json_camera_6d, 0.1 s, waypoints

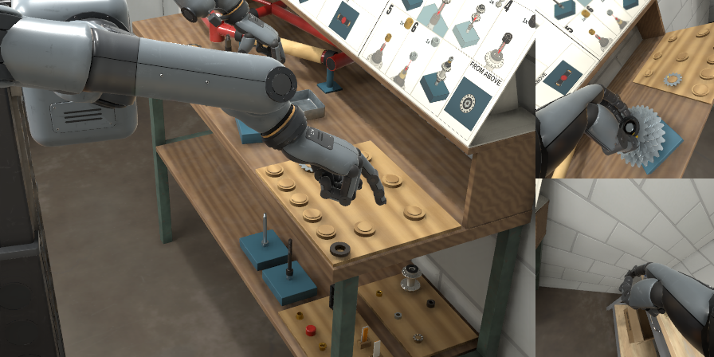R 96 35 1260, 9 83 55, 99 -1 -15, 0, tips 35 77 95, 30 110 121, 6 40 65, -13 38 60. L -15 -246 2049, -3 84 55, -100 -4 1, 37, tips 17 -14 124, 25 -69 125, 6 -67 125, -13 -42 58. Base. Camera 1094, 0 -83 -56
{"right": {"position": [0.096, 0.035, 1.260], "rotation": [0.120, -0.555, 0.823, 0.989, -0.006, -0.148], "gripper": 0.000, "thumb": [0.035, 0.077, 0.095], "index": [0.030, 0.110, 0.121], "middle": [0.006, 0.040, 0.065], "ring": [-0.013, 0.038, 0.060]}, "left": {"position": [-0.015, -0.246, 2.049], "rotation": [-0.035, 0.544, -0.838, -0.999, -0.044, 0.014], "gripper": 0.037, "thumb": [0.017, -0.014, 0.124], "index": [0.025, -0.069, 0.125], "middle": [0.006, -0.067, 0.125], "ring": [-0.013, -0.042, 0.058]}, "base": [0.000, 0.000, 0.000]}

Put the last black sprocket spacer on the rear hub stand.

{"right": {"position": [0.096, 0.035, 1.260], "rotation": [0.120, -0.555, 0.823, 0.989, -0.006, -0.148], "gripper": 0.000, "thumb": [0.035, 0.077, 0.094], "index": [0.029, 0.110, 0.120], "middle": [0.006, 0.040, 0.065], "ring": [-0.013, 0.038, 0.060]}, "left": {"position": [-0.015, -0.247, 2.049], "rotation": [-0.035, 0.545, -0.838, -0.999, -0.044, 0.014], "gripper": 0.023, "thumb": [0.019, -0.022, 0.123], "index": [0.026, -0.064, 0.124], "middle": [0.006, -0.065, 0.124], "ring": [-0.013, -0.042, 0.057]}, "base": [0.000, 0.000, 0.000]}
